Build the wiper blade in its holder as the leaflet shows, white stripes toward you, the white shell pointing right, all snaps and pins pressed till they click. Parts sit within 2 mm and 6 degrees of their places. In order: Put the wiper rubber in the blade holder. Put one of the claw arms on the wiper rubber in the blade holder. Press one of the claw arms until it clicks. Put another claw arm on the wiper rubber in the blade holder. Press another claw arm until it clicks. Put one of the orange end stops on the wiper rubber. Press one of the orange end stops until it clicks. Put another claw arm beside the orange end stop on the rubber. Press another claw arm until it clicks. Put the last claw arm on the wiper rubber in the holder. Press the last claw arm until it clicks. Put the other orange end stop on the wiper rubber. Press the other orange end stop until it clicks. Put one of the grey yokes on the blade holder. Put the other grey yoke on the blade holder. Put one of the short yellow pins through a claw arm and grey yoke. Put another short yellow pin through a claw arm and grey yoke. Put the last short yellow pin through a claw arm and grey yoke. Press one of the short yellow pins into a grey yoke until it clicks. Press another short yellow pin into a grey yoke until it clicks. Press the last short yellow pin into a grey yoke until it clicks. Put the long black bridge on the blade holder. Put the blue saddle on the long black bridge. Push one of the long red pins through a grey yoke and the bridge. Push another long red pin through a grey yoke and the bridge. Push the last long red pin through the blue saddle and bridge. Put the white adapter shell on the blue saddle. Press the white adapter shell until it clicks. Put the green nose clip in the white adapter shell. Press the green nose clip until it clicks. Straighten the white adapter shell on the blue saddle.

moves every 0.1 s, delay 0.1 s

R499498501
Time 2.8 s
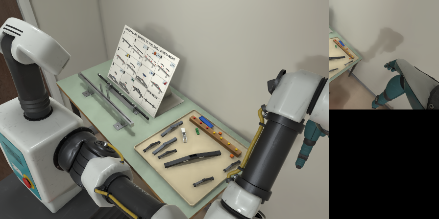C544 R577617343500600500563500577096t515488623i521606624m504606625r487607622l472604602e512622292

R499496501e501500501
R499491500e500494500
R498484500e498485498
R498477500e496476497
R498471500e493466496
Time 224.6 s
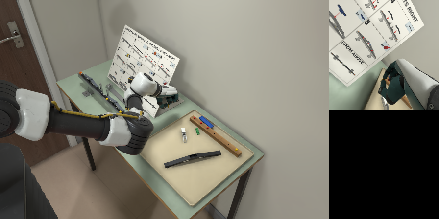C544 R504708475521598495568489573000t519535606i519555607m507543571r490540563l480537558e476646379

R496496500499497497500
R490492500498494494500
R477485501497488488500
R465479502495483483500
R452474504494479479500
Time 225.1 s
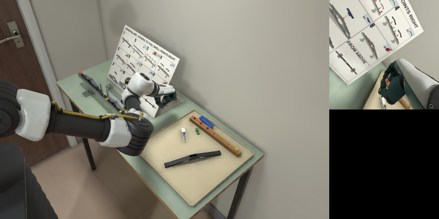C544 R501706475529596494561486578000t519535606i519555607m507543571r490540563l480537558e476647378

R443473505493477477500
R436475507493476476500
R433480508493477476500
R431485509494477477500
R430490510493477477500
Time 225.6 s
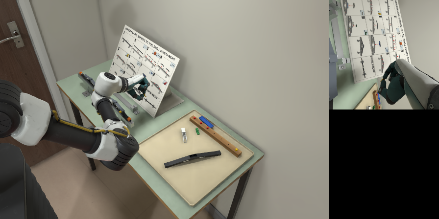C544 R476694478563578502521480596000t519535606i519555607m507543571r490540563l480537558e462663376

R430496511493477476500
R430501512493477475500
R431507513493476475500
R433512514493477476500
R436519516493477475500
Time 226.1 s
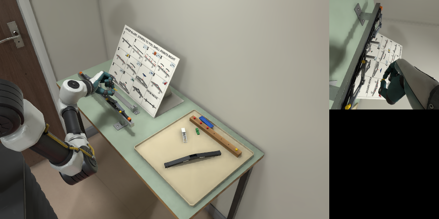C544 R443691485584549523477492597000t519535606i519555607m507543571r490540563l480537558e429679375

R440523518493477475500
R448528522493477475500
R457530524493477477500
R474528526493480480500
R488524525494484484500
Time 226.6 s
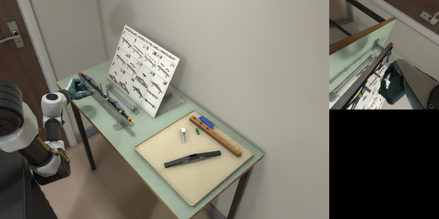C544 R416701495584517551446520582000t519535605i519554607m507543571r490540563l480537558e411681377

R500516519496490490500
R505508512498494495500
hold
R502499501
R501499499
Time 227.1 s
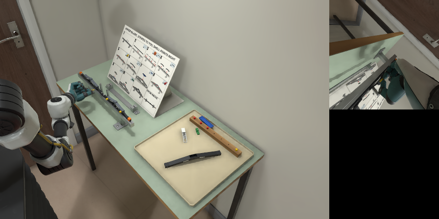C544 R413708504577507564438534571000t519535605i519554607m507543571r490540563l480537558e412679384

hold
hold
hold
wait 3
R499499499
hold
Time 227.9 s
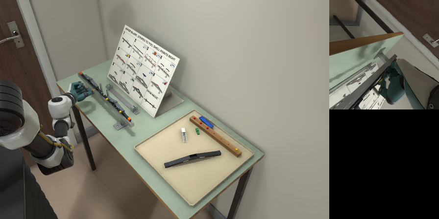C544 R414708505577507564438534571000t519535605i519554607m507543571r490540563l480537558e412679384

hold
hold
R500496501499500501500
R500494503498500503500
R500494504
R500495504499500501500
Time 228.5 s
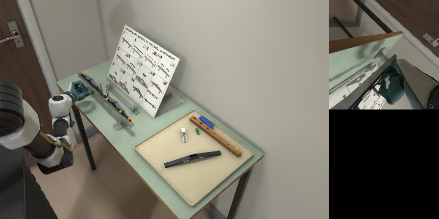C544 R414708506576510564437534570000t519535605i519554607m507543571r490540563l480537558e412679384

R500497502
hold
hold
hold
R499497499499498501500
R499497499498497502500
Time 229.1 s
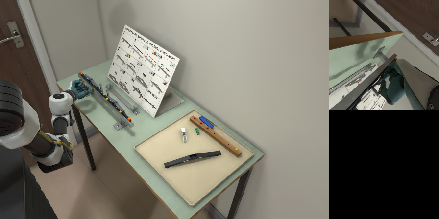C544 R414707507576511564437534570000t519535605i519554607m507543571r490540563l480537558e411678385

R500497499499498502500
hold
hold
hold
R500497500500499500500
R500497501
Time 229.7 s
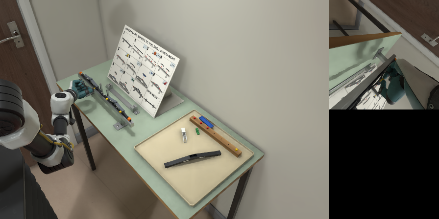C544 R414707507574513565435534568000t519535605i519554607m507543571r490540563l480537558e412679384

R501497502
hold
R500498501
R500498501
R501498502
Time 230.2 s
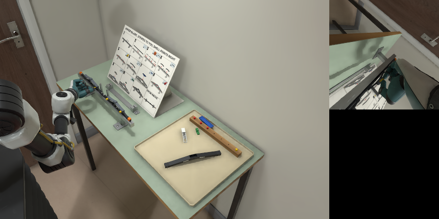C544 R415707508574513566434534567000t519535605i519554607m507543571r490540563l480537558e413678385

R503499502
R504499502
R504499502
hold
hold
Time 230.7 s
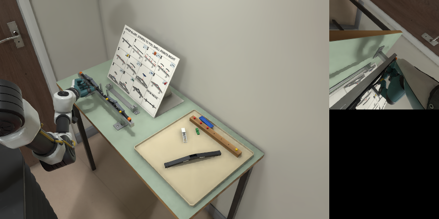C544 R416707509574513566434534567000t519535605i519554607m507543571r490540563l480537558e413678387

hold
R499498499
hold
Ri500498499
R500498500i500499500
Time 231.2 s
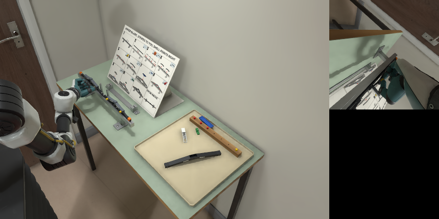C544 R416707509574513566434534567000t519535605i519554607m507543571r490540563l480537558e413678387

R501498500t500499500i500501500
R501498501t500496501i500503500
R500499500t500494501i499505500
R496498496t500498500i499506500m500500501r500500501l499501501
R492496491500501501500t499500500i499505500m500500502r500500502
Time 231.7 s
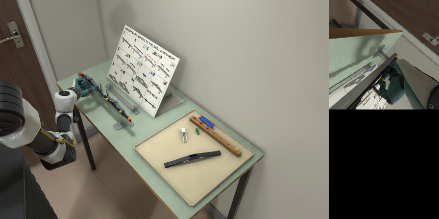C544 R417707510574513566434534567004t519531606i519557607m507543571r490540563l480537558e414677387

R488492484500504503500l499501502
R490487478501508507500m500501502r500500502l500501501
R500479472503514512500
R514473468504520517500
R531471469504524521500
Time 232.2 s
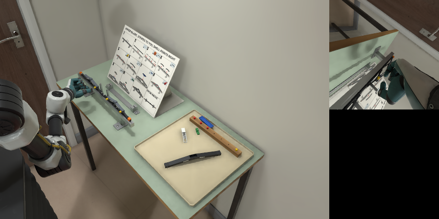C544 R414703502578519559438527574007t518531606i518562607m507544574r491540566l479539559e410680381

R544473473504526522500
R556476476505527522500
R561480478506527522500
R564486479506527521500
R567489481506527521500
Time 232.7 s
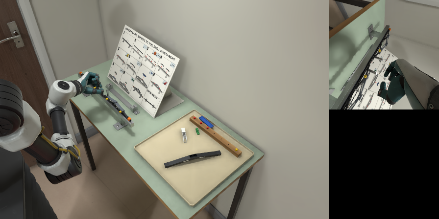C544 R435693488584546527468503595007t518531606i518562607m507544574r491540566l479539559e422680377

R568494483506526521500
R568497484507525521500
R567502485507524521500
R564505486507523520500
R563509487507522520500
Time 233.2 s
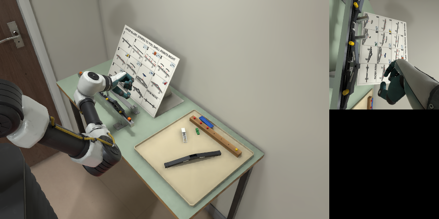C544 R467693478568573501511488599007t518531606i518562607m507544574r491540566l479539559e454668378

R563512488508522520500
R563516489508522521500
R562519489508522521500
R556520490507520520500
R549519491507517517500
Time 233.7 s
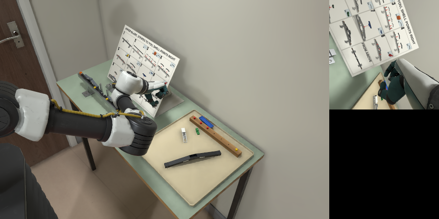C544 R498701472537593492550487586007t518531606i518562607m507544574r491540566l479539559e480641376

R533513494505511512500
R520508496503507507500
R507502498
hold
R499498499
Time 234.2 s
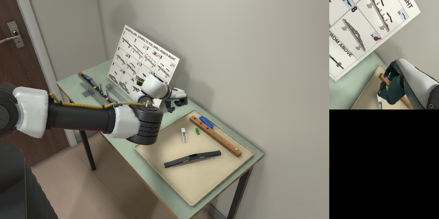C544 R512708470518598494567493574007t518531606i518562607m507544574r491540566l479539559e483634377

hold
hold
B500498496
B500490485
B499480469
B499471455
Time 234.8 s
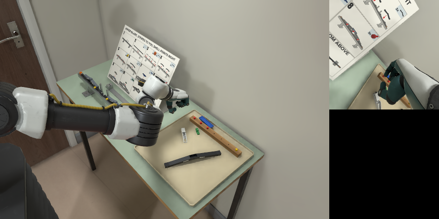C544 R516708468518598493568492573007t518531606i518562607m507544574r491540566l479539559e485635376

B498466447
B498464443
B498468448
B499474458
B499483472
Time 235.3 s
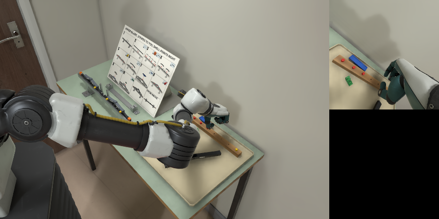C544 R552709446516598490579493560007t518531606i518562607m507544574r491540566l479539559e507635358

hold
hold
hold
hold
hold
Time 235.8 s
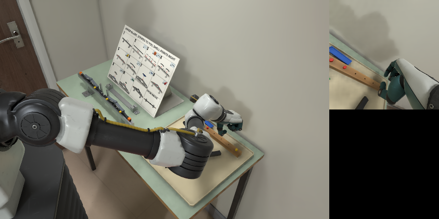C544 R563708435516598490583492555007t518531606i518562607m507544574r491540566l479539559e512634352

hold
R500499499
hold
hold
R501497497501503501500
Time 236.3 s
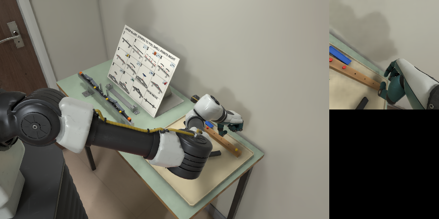C544 R563709435515598490583493555007t518531606i518562607m507544574r491540566l479539559e512635353

R505498494503507503500
R513500487505514505500
R518502482507519507500
R520506480507520507500
R518509481507519507500
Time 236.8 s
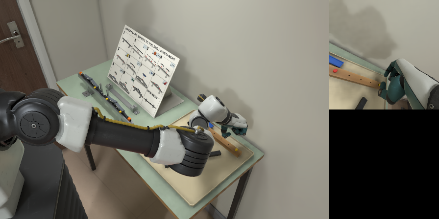C544 R567709431508599494591495541007t518531606i518562607m507544574r491540566l479539559e513632353

R511509486505513505500
R505506492503508502500
hold
R498500499500501500500
hold
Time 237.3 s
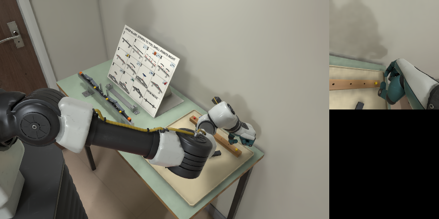C544 R573714426500600500598500521007t518531606i518562607m507544574r491540566l479539559e512635353

hold
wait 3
R498496500
hold
hold
hold
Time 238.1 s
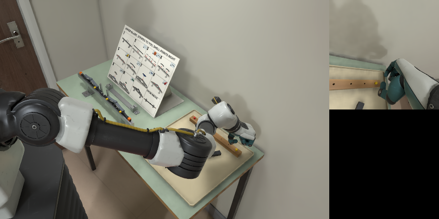C544 R573714426500600500598500521007t518531606i518562607m507544574r491540566l479539559e512635353

R499502499t500499500i500501500
R499508499
R499516499
R498521499
R498521499
